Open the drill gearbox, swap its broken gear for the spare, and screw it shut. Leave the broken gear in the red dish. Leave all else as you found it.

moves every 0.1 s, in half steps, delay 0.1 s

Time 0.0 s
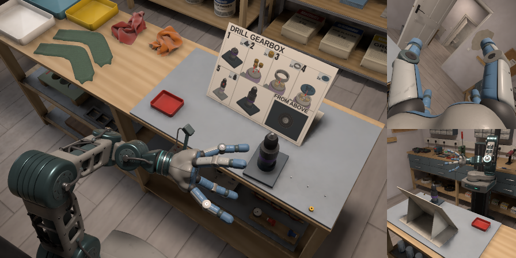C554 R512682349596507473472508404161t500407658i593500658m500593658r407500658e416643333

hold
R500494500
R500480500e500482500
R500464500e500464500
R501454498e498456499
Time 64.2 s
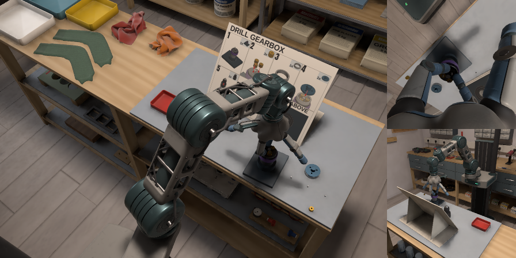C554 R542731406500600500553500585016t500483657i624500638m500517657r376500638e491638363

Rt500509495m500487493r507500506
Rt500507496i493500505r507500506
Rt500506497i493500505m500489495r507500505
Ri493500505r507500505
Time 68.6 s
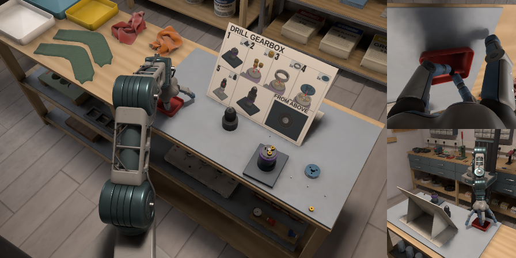C554 R457752479496594534489466593011t500485656i601500654m500515656r399500654e453654395

Rt500499500i499500500m500501500r501500500
R500500500t500497500i499500500m500503500r501500500
Rt500497500
hold
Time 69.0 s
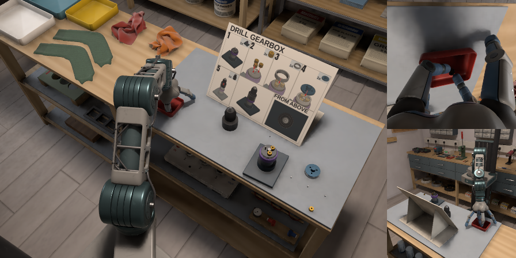C554 R457754479496594534489466593015t500483656i601500654m500517656r399500654e453655396

Rt500497500i504500498r496500498
Rt500497500m500501500
Ri504500498r496500498
Rt500497501
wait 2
R500484500
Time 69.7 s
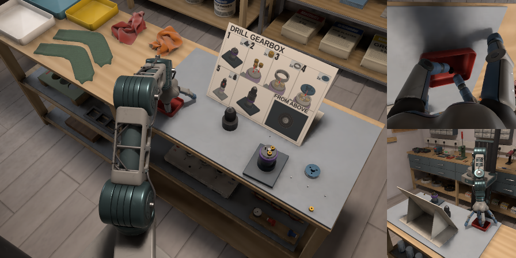C554 R457753479496594534489466593020t500480656i605500652m500519656r395500652e453655396

R502464497
R510438487499502497500i507500495m500501500r493500496
R523426472499506495500i513500491m500502501r487500492e490456462
R541436450499508495500i514500490r486500490e497450450
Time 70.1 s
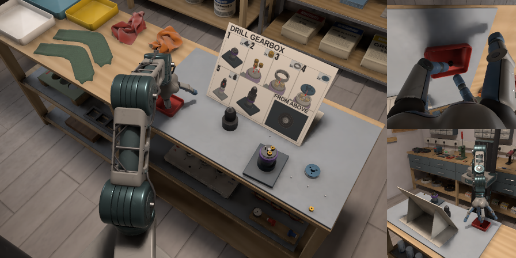C554 R458744477497594534490466594022t500478657i609500650m500519656r391500650e453651393

R555456430497506494500i511500492m500502501r489500491e507450444
R568468419496506495500i507500494r493500494e514454441
R569470417496508495500i504500496e515458439
R564472417496508495500m500501500
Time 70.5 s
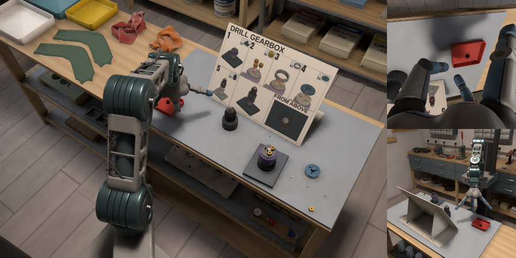C554 R471735462503595532493468594024t500478657i622500640m500521657r378500640e454640381

R567474416497506494500m500499500r498500498
R567474416497506494500i501500499m500501500
R567472416496508495500
R566472418496508495500m500501500
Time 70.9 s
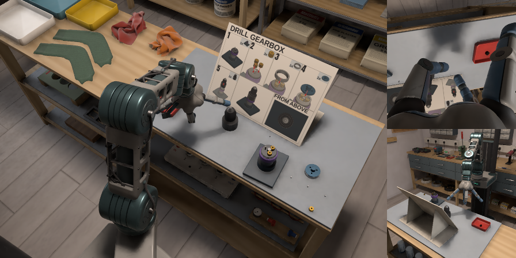C554 R483729447508595531496469595024t500478657i623500639m500521657r376500638e456633367

R566474418496506495500
R567474416497506494500
R566472418497508494500
R566474418496508495500
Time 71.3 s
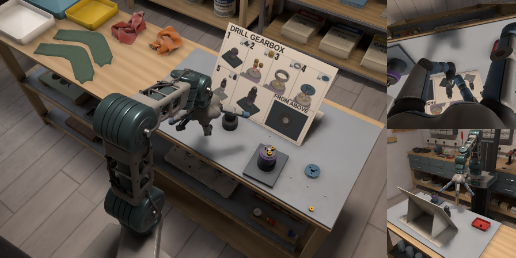C554 R499723426514595529500471596025t500478657i624500638m500522657r376500638e457629354

R568476419496506495500e495494460
R572480419498506496500
R572486419497508498500
R577496422494508499500
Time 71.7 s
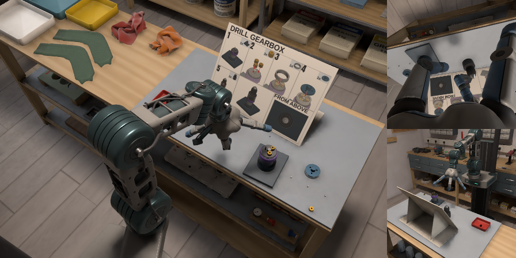C554 R514718409518595527504472596025t500478657i624500638m500522657r376500638e456627344

R579502428493506500500
R580510431494506503500
R583516433493508505500t500499500
R585524436492508507500t500502499i499500501m500495498r502500502
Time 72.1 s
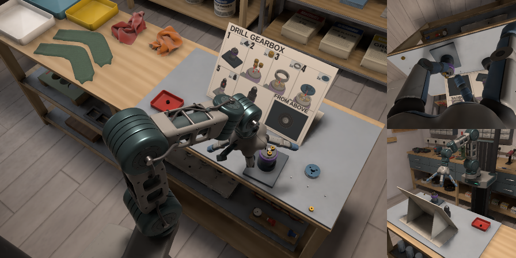C554 R531719393518596522509477597025t500478657i624500638m500522657r376500638e463627342

R586532439491506508500t500499500i500500499m500500501r501500500
R584538442491506508500t500502499i499500500m500495498r502500501
R585540445491506508500t500506498i496500504m500491496r505500504
R584540447491506508500t500508497i494500505m500487494r506500505
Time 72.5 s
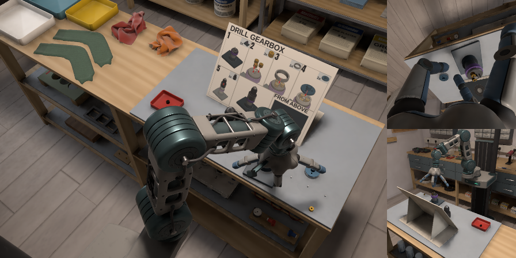C554 R549726380512598514514484598021t500479656i623500639m500519656r378500639e481629343

R584542447491506508500i493500505m500491496r507500505
R585544445491506508500t500495503i504500497m500509504r496500497
R582546450491506508500r493500495
R567562460491506508500
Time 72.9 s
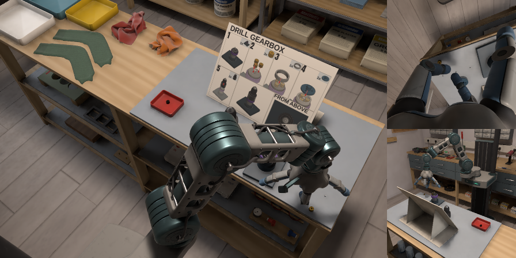C554 R568736368505600506519493598013t500482656i620500641m500514655r380500642e502634343

R547574472489506507500
R524566486493504505500
R506546497
R497522501
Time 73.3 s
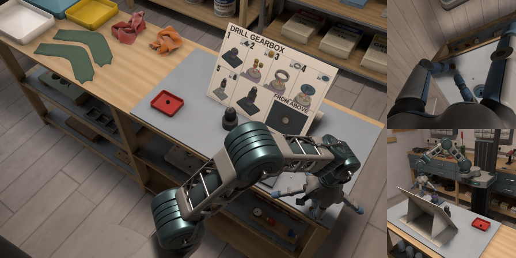C554 R576750362499600500523500597023t500479658i624500638m500521657r376500638e519644344

hold
hold
hold
R498510503
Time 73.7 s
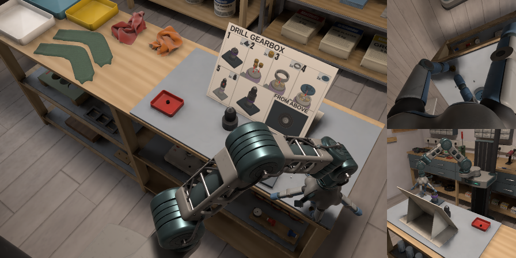C554 R576751362500600500523500597023t500479658i624500638m500521657r376500638e519645345

R496520507
R497522505
R499518502t500504500m500496500
R500514500t500503498m500495498r501500501
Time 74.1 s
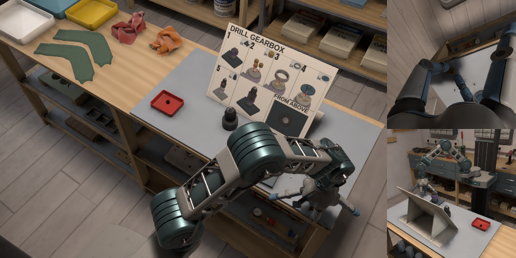C554 R575755363500600500523500597023t500479658i624500638m500521657r376500638e520646346

R500510500t500503500m500496500r501500500
Rt500503499m500495498
R500508500t500507498i497500503m500491496r504500504
Rt500510495i493500506m500486492r506500505
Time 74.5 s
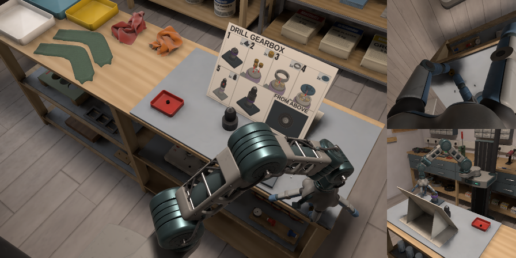C554 R575756363500600500523500597016t500483657i624500638m500517657r377500639e521647346

Ri493500506m500489494r507500505
Ri493500505m500491496r507500505
Rt500507497i493500505m500492496r507500505
Ri493500505r507500505
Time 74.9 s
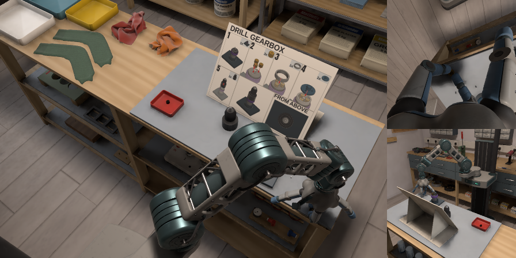C554 R575756363500600500524500597010t500485655i616500645m500513655r385500645e521647346

R501504505t500506497i493500505m500493496r507500505
R501494505t500505498i493500505m500494497r507500504
R501480505t500504499i493500504m500496498r507500504
R497458505500504500500t500503499i494500504r507500504
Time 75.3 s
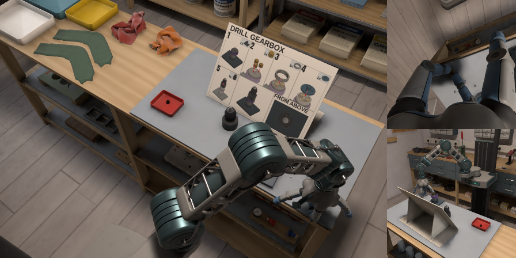C554 R575755364500600500523500597010t500485655i608500651m500513655r393500651e521647346

R490442510500506500500i495500503m500496499
R472432528500510500500i496500502r505500503
R458428545500512500500t500503499i499500500m500496498r504500502
R447430555500512500500r502500501e436474523
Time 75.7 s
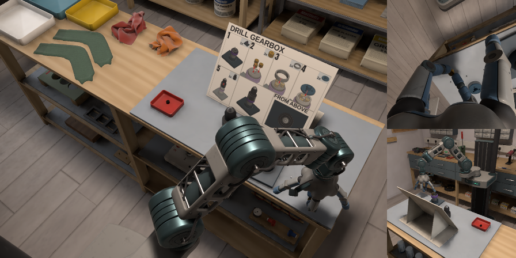C554 R571743368500600500529500596011t500485656i601500654m500514656r400500654e514642346

R444434560500512500500i499500500
R443436562499512502500m500496498r499500500
R444438560499512502500
R444444565500512500500r498500499
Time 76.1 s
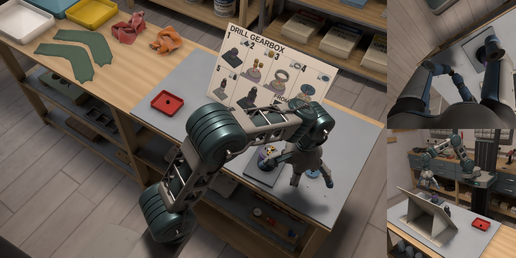C554 R559728380500600500537500593010t500485656i600500654m500514655r400500655e501636350

R443450574500512500500i501500500
R447458580499512502500
R451472580501512503500
R460504569502512501500
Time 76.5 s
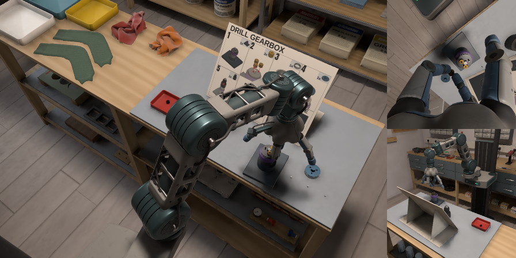C554 R547718396500600500546500589010t500485656i601500654m500514655r399500654e491634355

R470534552500512500500
R486544529500508500500
R497536510
R500518500
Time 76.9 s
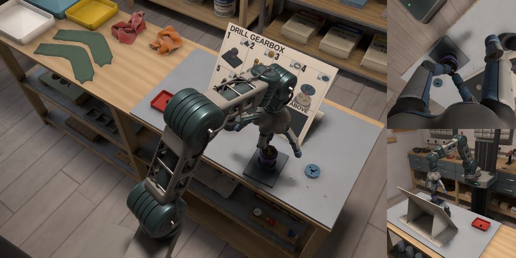C554 R542724406500600499552500585010t500485656i601500654m500514655r399500654e490636361

hold
R500500500
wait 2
R500504500
R498508499
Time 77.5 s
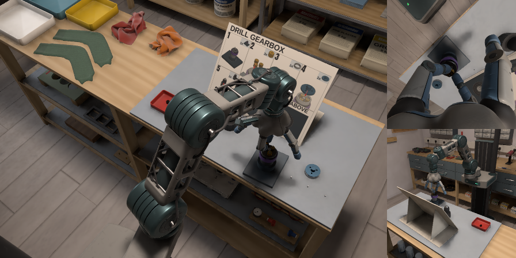C554 R542726406500600500552500585010t500485656i601500654m500514655r399500654e490637362

R498508499
R500506500
R500506500
R501506498
